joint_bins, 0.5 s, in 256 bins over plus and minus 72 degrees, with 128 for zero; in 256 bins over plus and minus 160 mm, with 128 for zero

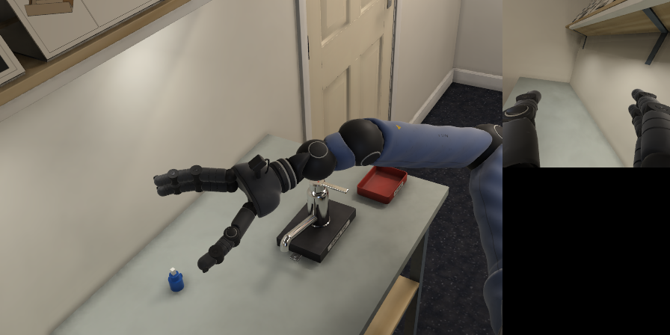R joints 90 78 -56 134 -29 3 -172, 655 -184 1267, 61 79 -7, 78 -58 25, 152, tips 0 -92 177, 15 90 178, -15 90 178. Torso joints 480. Camera 188 372 1896, 40 -69 -60, -90 -43 -10

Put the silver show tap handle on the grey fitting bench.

128 128 128 128 128 128 128 255 128 128 128 128 128 128 128 128 128 128
